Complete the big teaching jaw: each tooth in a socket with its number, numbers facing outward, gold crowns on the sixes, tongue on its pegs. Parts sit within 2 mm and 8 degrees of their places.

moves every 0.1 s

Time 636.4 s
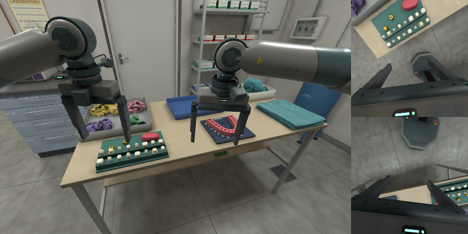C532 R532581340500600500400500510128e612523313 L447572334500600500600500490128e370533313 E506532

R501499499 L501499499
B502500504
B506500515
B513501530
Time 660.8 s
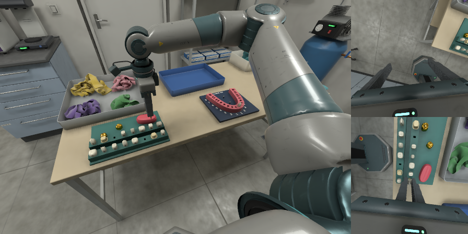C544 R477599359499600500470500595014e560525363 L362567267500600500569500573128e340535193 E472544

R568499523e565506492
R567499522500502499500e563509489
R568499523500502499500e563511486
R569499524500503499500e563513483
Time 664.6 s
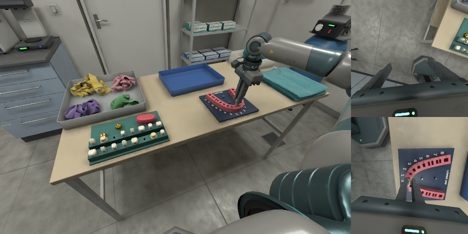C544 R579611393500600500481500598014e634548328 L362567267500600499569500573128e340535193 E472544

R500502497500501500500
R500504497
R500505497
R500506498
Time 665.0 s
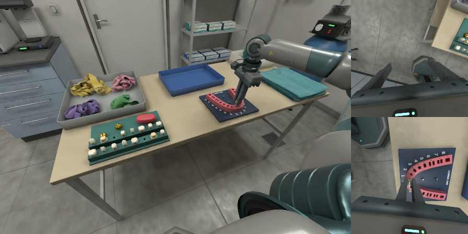C544 R579612393500600500482500598014e634549328 L362567267500600499569500573128e340535193 E472544

R500506499
R500506499
R500506499
R500506499
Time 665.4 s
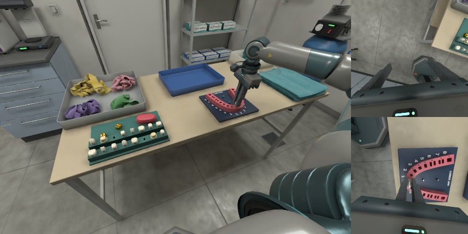C544 R579615393500600500482500598014e635549328 L362567267500600499569500573128e340535193 E472544

R500507499
R500507498
R500507498
R500506498
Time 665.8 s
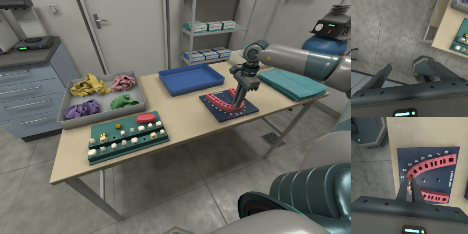C544 R579617393500600500482500598014e635550328 L362567267500600499569500573128e340535193 E472544

R500506498
R500505498
hold
hold
hold
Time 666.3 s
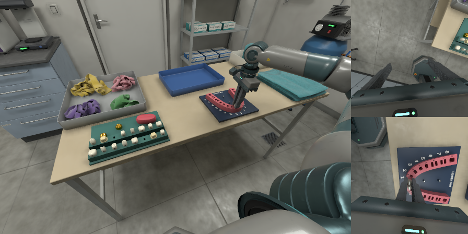C544 R579618393500600501482499598014e635550328 L362567267500600500569500573128e340535193 E472544

R500499500500500500500
hold
hold
hold
R500499499500500500515
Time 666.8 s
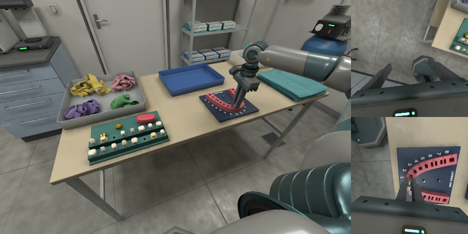C544 R579618393500600500482500598019e635550328 L362567267500600499569500573128e340535193 E472544

R500499499500500500508
hold
R500494499
R499487499
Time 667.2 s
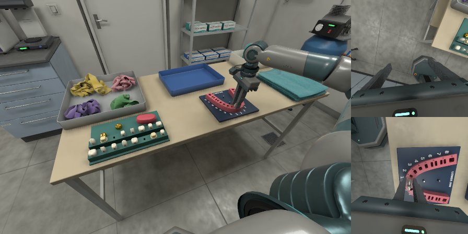C544 R579618393500600500482500598022e635550328 L362567267500600499569500573128e340535193 E472544

R496476498
R490468495500499500500
R476469489
R461475481500498500503
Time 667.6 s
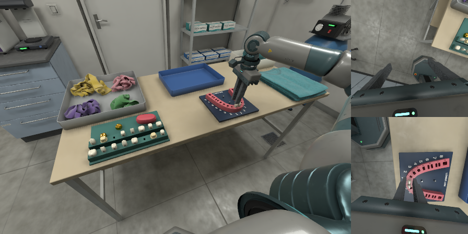C544 R574608391500600500481500598022e634548329 L362567267500600499569500573128e340535193 E472544

R448483475
R439489471499497500500e479487522
R436496469e473486526
R434500468499497500500e470487528
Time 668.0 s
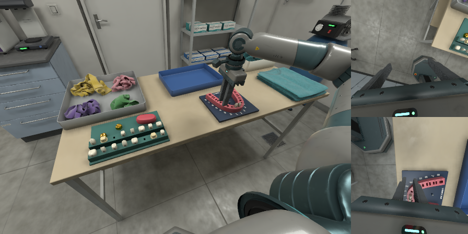C544 R554605382501600500479500598025e627545336 L362567267500600499569500573128e340535193 E472544

R434501469e465487530
R434501470500498501500e460486531
R433499469500498501500e457485531
R433499467500497501500e452484531
